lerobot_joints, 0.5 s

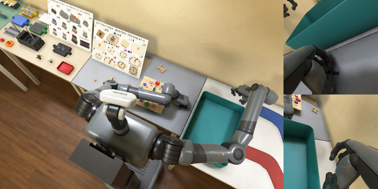R joints 35 66 -18 74 97 -77 -51, 610 -443 147, -1 -1 -100, 60 80 -1, 18, tips 17 22 108, 26 70 109, 6 44 75, -13 40 66. L joints 43 18 -68 96 39 -56 11, 466 -157 -1, 0 0 -100, -37 93 0, 3, tips 17 -32 107, 25 -58 109, 6 -44 65, -13 -41 57. Torso joints 608. Base. Camera -119 -221 1283, 38 24 -89, 48 -88 -4
{"right_j1.pos": 34.9, "right_j2.pos": 66.3, "right_j3.pos": -18.1, "right_j4.pos": 73.8, "right_j5.pos": 97.0, "right_j6.pos": -77.4, "right_j7.pos": -51.3, "right_grip.pos": 19, "right_thumb_x.pos": 17.3, "right_thumb_y.pos": 22.4, "right_thumb_z.pos": 107.6, "right_index_x.pos": 26.1, "right_index_y.pos": 70.3, "right_index_z.pos": 108.8, "right_middle_x.pos": 5.6, "right_middle_y.pos": 43.8, "right_middle_z.pos": 74.8, "right_ring_x.pos": -13.1, "right_ring_y.pos": 40.4, "right_ring_z.pos": 66.5, "left_j1.pos": 42.9, "left_j2.pos": 18.4, "left_j3.pos": -67.7, "left_j4.pos": 96.3, "left_j5.pos": 39.4, "left_j6.pos": -55.7, "left_j7.pos": 11.2, "left_grip.pos": 3, "left_thumb_x.pos": 16.8, "left_thumb_y.pos": -32.0, "left_thumb_z.pos": 107.1, "left_index_x.pos": 24.9, "left_index_y.pos": -57.5, "left_index_z.pos": 108.9, "left_middle_x.pos": 5.6, "left_middle_y.pos": -44.4, "left_middle_z.pos": 64.8, "left_ring_x.pos": -13.4, "left_ring_y.pos": -41.4, "left_ring_z.pos": 57.1, "t1.pos": 608.0, "forward.pos": 0.0, "left.pos": 0.0, "turn_left.pos": 0.0}

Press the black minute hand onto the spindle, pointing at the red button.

{"right_j1.pos": 34.8, "right_j2.pos": 66.4, "right_j3.pos": -18.1, "right_j4.pos": 74.0, "right_j5.pos": 97.0, "right_j6.pos": -77.4, "right_j7.pos": -51.2, "right_grip.pos": 19, "right_thumb_x.pos": 17.4, "right_thumb_y.pos": 22.3, "right_thumb_z.pos": 107.6, "right_index_x.pos": 26.1, "right_index_y.pos": 70.5, "right_index_z.pos": 108.5, "right_middle_x.pos": 5.6, "right_middle_y.pos": 44.1, "right_middle_z.pos": 75.0, "right_ring_x.pos": -13.3, "right_ring_y.pos": 39.9, "right_ring_z.pos": 65.8, "left_j1.pos": 43.3, "left_j2.pos": 24.0, "left_j3.pos": -63.0, "left_j4.pos": 108.0, "left_j5.pos": 40.2, "left_j6.pos": -63.8, "left_j7.pos": 16.0, "left_grip.pos": 0, "left_thumb_x.pos": 18.2, "left_thumb_y.pos": -37.8, "left_thumb_z.pos": 105.1, "left_index_x.pos": 24.9, "left_index_y.pos": -51.8, "left_index_z.pos": 106.1, "left_middle_x.pos": 5.6, "left_middle_y.pos": -44.9, "left_middle_z.pos": 63.9, "left_ring_x.pos": -13.3, "left_ring_y.pos": -41.5, "left_ring_z.pos": 56.9, "t1.pos": 608.0, "forward.pos": 0.0, "left.pos": 0.0, "turn_left.pos": 0.0}
